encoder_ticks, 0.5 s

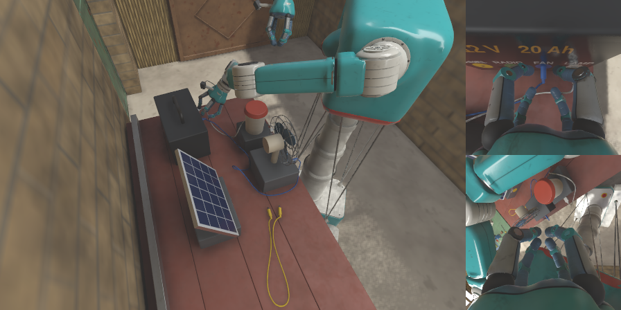R joints 95 39 -68 118 -79 59 59, 312 49 387, -5 54 -84, -77 -56 -31, 13, tips 0 -14 123, 13 0 123, 0 13 123, -14 0 123. L joints 74 18 -98 69 46 -80 -101, 562 149 86, 49 43 -76, 87 -17 47, 42, tips 0 29 124, 28 0 123, 0 -27 123, -27 0 123. Torso joints 553. Base. Camera 189 866 848, 20 -56 -80, -95 -32 -1
3127,2497,1274,3393,1145,2718,2715,13,0,-14,123,13,0,123,0,13,123,-14,0,123,2895,2249,928,2833,2567,1141,902,42,0,29,124,28,0,123,0,-27,123,-27,0,123,553,0,0,2048

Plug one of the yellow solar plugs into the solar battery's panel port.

3126,2497,1273,3394,1142,2717,2716,13,0,-13,123,12,0,123,0,13,123,-14,0,123,2966,2489,909,3230,2517,1151,902,68,0,39,124,38,0,124,0,-38,124,-38,0,123,555,0,0,2048
